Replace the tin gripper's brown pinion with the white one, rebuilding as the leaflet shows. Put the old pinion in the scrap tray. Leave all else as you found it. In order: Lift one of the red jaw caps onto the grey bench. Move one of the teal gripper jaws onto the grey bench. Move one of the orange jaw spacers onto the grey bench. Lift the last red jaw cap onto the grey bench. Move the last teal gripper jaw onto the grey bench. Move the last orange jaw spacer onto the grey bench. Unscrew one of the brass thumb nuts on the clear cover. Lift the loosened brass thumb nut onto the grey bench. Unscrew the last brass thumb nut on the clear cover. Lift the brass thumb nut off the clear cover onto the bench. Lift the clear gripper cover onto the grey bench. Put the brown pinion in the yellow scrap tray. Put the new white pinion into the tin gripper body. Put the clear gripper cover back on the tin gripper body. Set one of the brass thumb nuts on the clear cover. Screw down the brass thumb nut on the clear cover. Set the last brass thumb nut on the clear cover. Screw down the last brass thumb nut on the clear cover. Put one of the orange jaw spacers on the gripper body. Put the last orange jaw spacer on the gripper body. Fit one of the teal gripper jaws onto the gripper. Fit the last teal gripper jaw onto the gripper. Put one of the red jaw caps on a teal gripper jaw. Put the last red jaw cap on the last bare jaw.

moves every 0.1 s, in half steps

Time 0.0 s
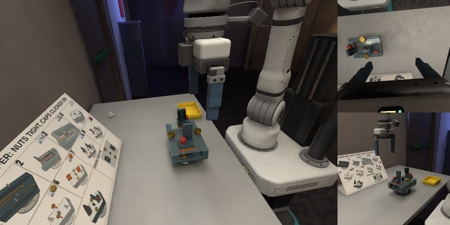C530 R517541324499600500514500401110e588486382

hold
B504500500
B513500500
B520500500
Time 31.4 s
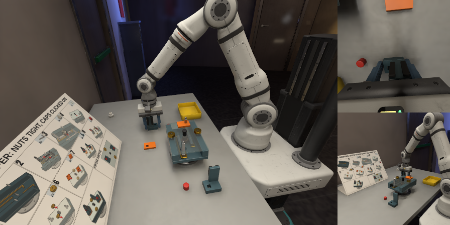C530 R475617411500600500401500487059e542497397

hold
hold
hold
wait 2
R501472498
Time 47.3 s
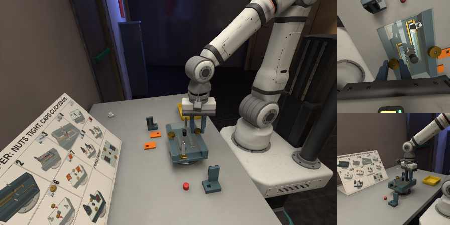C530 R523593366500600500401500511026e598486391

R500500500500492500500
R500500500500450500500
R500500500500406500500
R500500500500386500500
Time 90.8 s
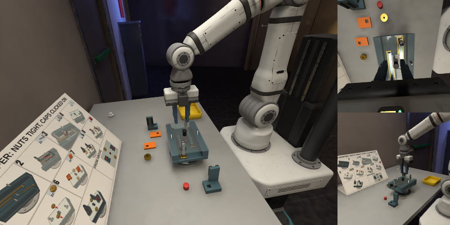C530 R510585369500600501599500513031e591486388

R517548455
R505544483498498499500
R501528498
R500510500
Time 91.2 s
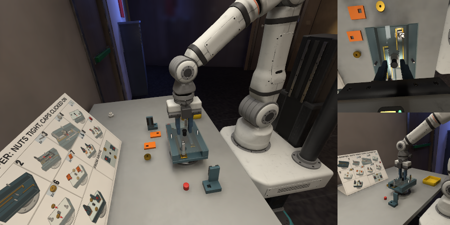C530 R511592365500600500599500514031e587486387

hold
hold
R500502500500500500469
hold
R500500500
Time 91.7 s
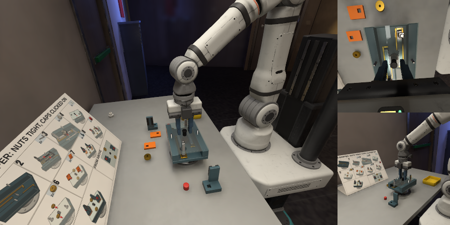C530 R511592365500600500599500514027e587486387

hold
hold
hold
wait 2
R500478500
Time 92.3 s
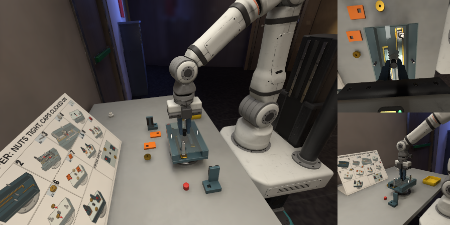C530 R511592365500600500599500514016e587486387

R500456500
R500442500
R500438500
R499432498
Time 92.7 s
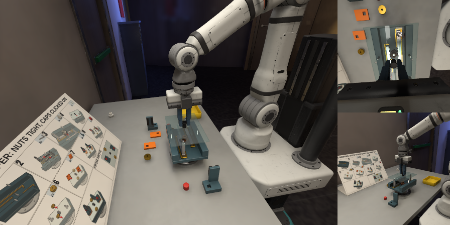C530 R511581365500600500599500514016e592486389

R496432493
R483450474
R468472453
R453490434
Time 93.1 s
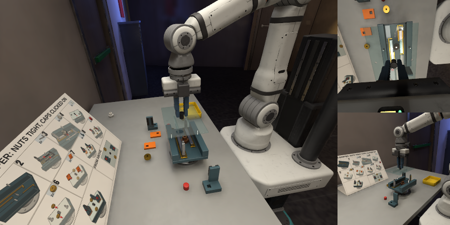C530 R507570360500600500599500514016e591486389

R444498421
R440502414
R441506412
R441510412
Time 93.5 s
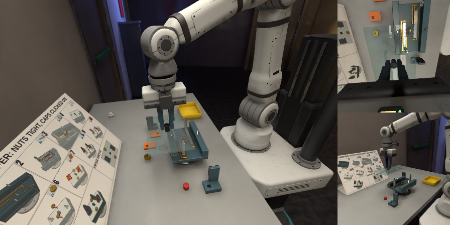C530 R495571342500600501599500514016e574487381

R442520414
R447542424
R457564439
R472584460
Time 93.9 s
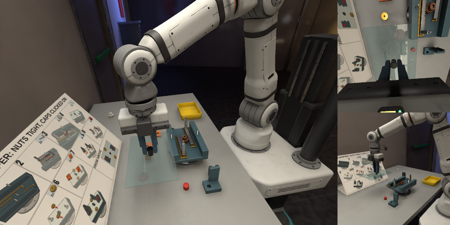C530 R483579326500600500599500514016e559491370

R485598479
R494602492
R499600498
R500584500500502500500
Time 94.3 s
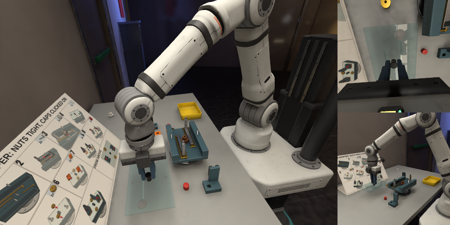C530 R481600323500600500599500514016e550496364

R502564501
R500540500
R499522502
R501508502
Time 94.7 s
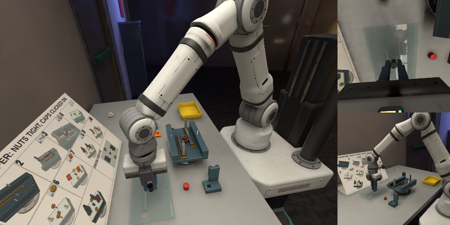C530 R481611323500600500599500513016e546499362

hold
R500502500
hold
R500504500500500500514
hold
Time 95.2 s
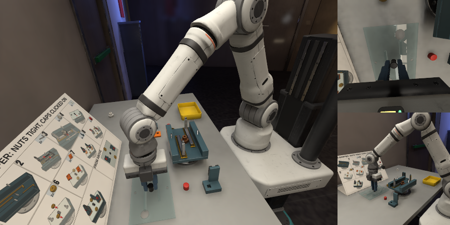C530 R481611323500600500599500513023e546499362

hold
hold
hold
hold
R500472500
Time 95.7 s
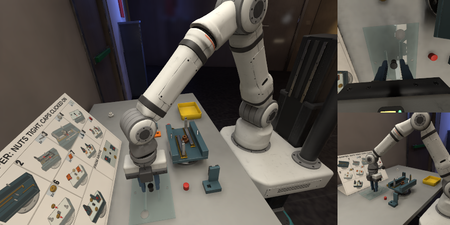C530 R481611323500600500599500513030e545499362

R503442503
R512420516
R521412533
R535418550
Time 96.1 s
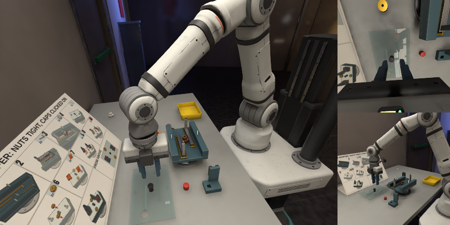C530 R483596327500600500599500513030e554494367

R546432564
R551446574
R554458578
R557470583
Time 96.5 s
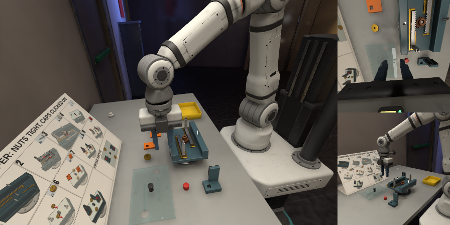C530 R494584341500600500599500513030e570488379

R558482586
R558502586
R553522580
R544552563
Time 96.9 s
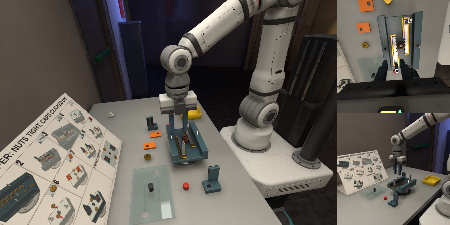C530 R507584359500600499599500513030e586486387

R531574544
R516572523
R505554510
R502528501
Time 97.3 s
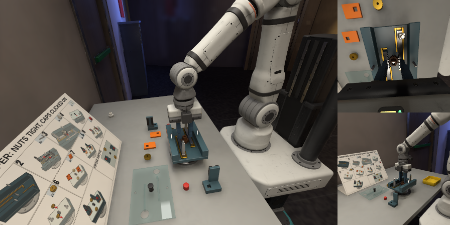C530 R511598365500600500599500513030e583486386

hold
R500500500
hold
R498500499500500500469
hold
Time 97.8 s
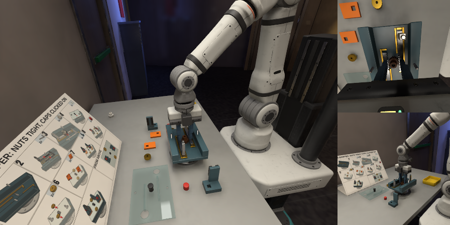C530 R511599365500600500599500513030e583486386

hold
hold
hold
hold
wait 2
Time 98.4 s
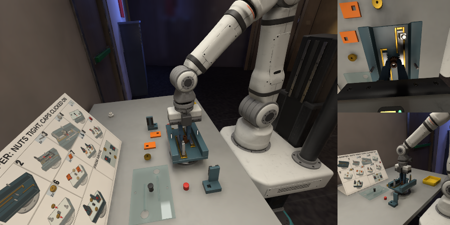C530 R511599365500600500599500513015e582486386

R500476500
R501450502
R504424514
R504412530
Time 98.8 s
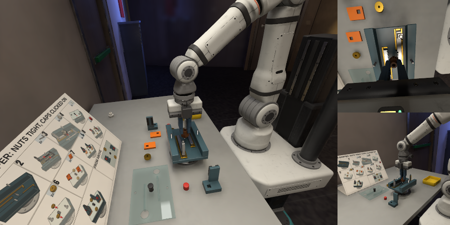C530 R511590366500600500599500513015e589486388

R506416556
R510432578
R513458596
R514482606
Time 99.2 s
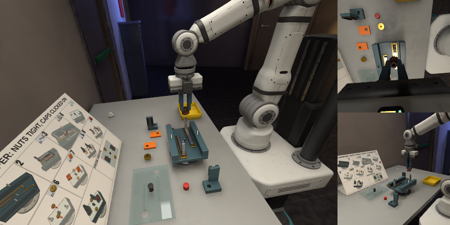C530 R514575381500600499599500513015e601486389

R515500611
R517510611
R517518611
R517524611502498501500
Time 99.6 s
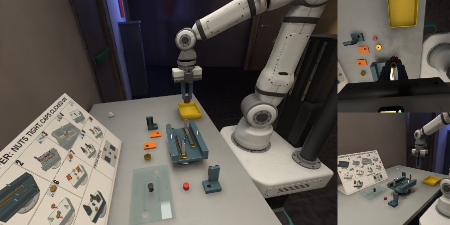C530 R518576404500600499599500513015e602487384

R515530611
R516538607
R514548602
R513558598
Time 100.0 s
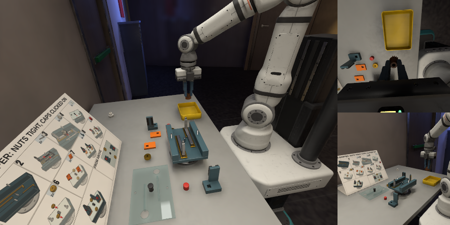C530 R522584427500600499599500514015e594486384

R514572587
R512582572
R507576546
R503562524
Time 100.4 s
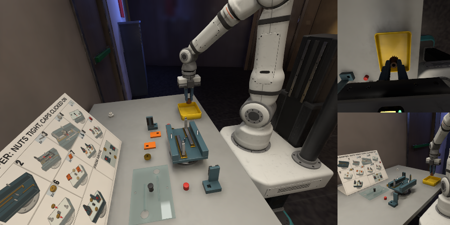C530 R524599442500600499599500514015e581486393

R504536507
R501512502
hold
hold
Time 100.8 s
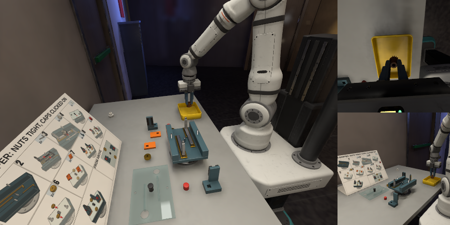C530 R524603443500600500599500514015e579486396

R500524500
R500546500
R500552500
R500542500
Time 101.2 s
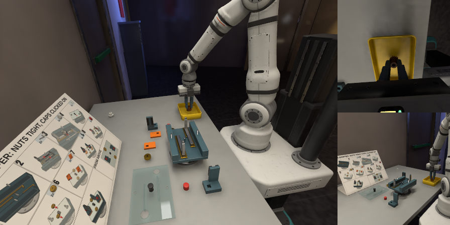C530 R524611443500600500599500514015e574487400

R501524498
R500508500
hold
hold
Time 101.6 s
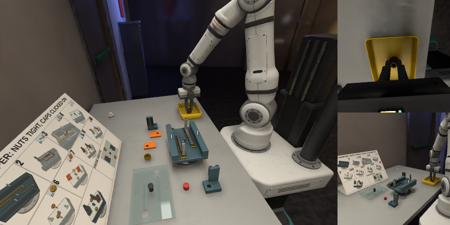C530 R524613443500600500599500514015e572488401

R500504500500502500515
hold
hold
hold
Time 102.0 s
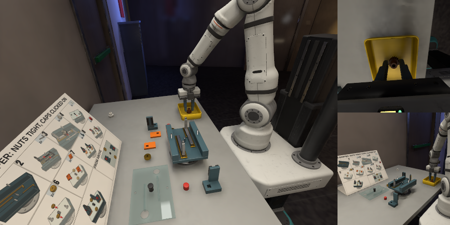C530 R524614443500600500599500513030e572488401

hold
hold
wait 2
R498474499
R487452500
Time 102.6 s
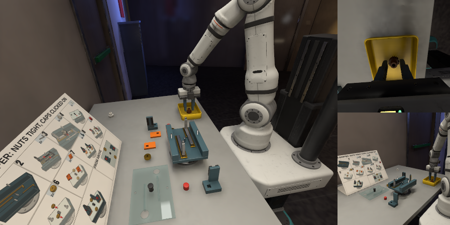C530 R524612443500600500599500513030e573487400

R456456500
R420474502
R398490501
R391496501
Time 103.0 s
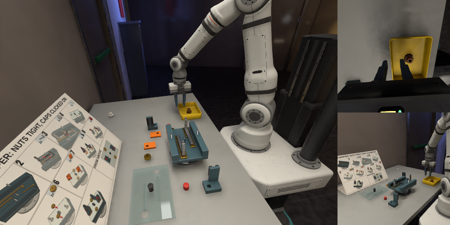C530 R510605443500600500599500513030e568489401

R387500502
R387502502
R387502500
R387502500
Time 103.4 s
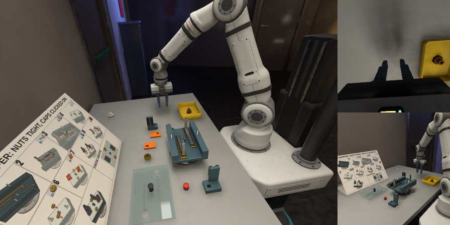C530 R485605444501600500599499513030e552494407

R387502502
R387502502
R387502500
R387504500
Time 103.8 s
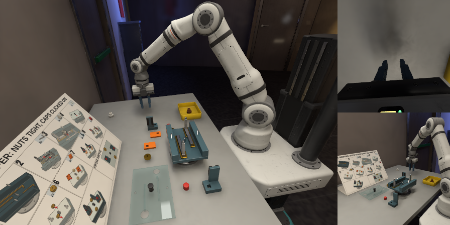C530 R461606445501600500599499513030e535504411

R387504502
R389504503
R389504503
R389504503
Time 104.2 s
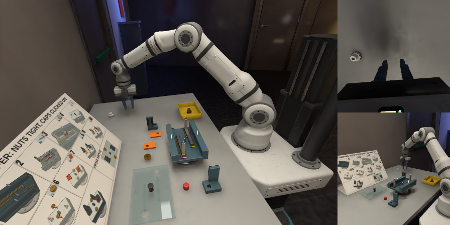C530 R437606446501600500599499513030e518519414

R389506501499498502500
R394508500
R414508502
R437510502
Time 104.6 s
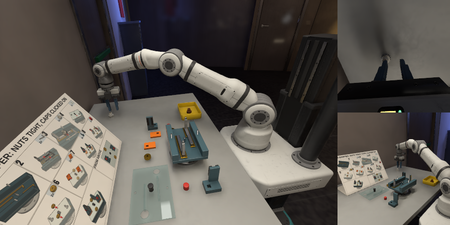C530 R415608446501600500599499514030e502543416

R466506502
R489502501
hold
hold
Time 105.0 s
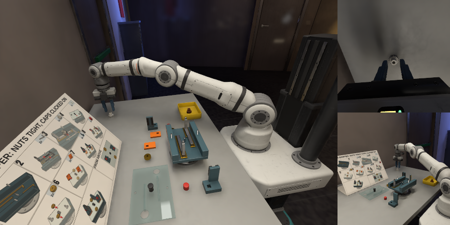C530 R411608447500600500599500514030e498551417

R501510496500520500500
R503518490500536500500
R503522490500526500500
R501524496500508500469
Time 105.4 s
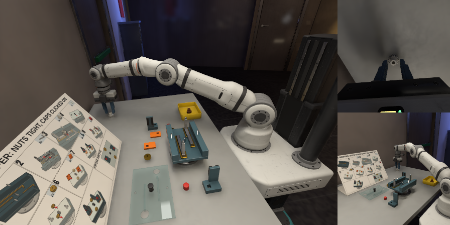C530 R411612445500600500600500497030e499549416

R500516500
R500504500500500500500
hold
hold
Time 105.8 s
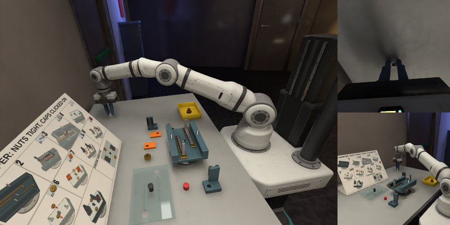C530 R411614445500600500600500496015e499550416

hold
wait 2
R508476494
R521454485
R543442467
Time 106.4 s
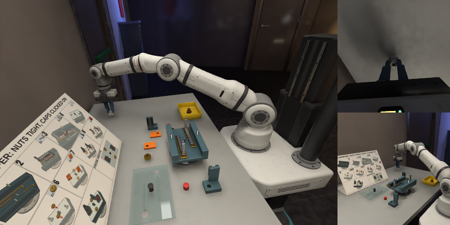C530 R414608443500600500600500496015e501544415

R565448450
R576452439500498500500
R581458438
R581466438501498498500
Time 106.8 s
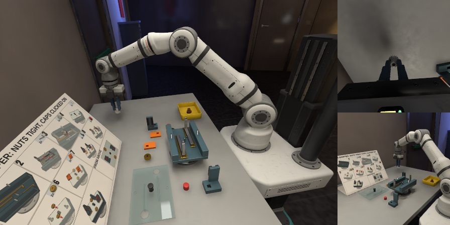C530 R430598430499600500600501497015e515520407

R581470438501496498500
R583472439499496498500
R583472437499496498500
R583474437498494499500
